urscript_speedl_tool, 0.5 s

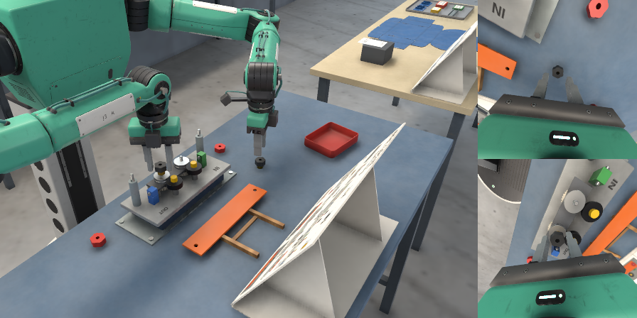R -193 595 825, 0 100 -1, 100 0 3, 35. L 54 644 976, 1 100 0, 27 0 96, 36. Base. Camera 713, 0 57 82, 100 1 0

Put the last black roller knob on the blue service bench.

speedl(in_tool([0.000, 0.000, 0.001, 0.00, 0.00, -0.41]), a=5) # right
rq_move(219) # right
speedl(in_tool([0.000, 0.000, 0.000, 0.00, 0.00, 0.00]), a=5) # left
rq_move(173) # left
set_base([0.000, 0.000, 0.000])
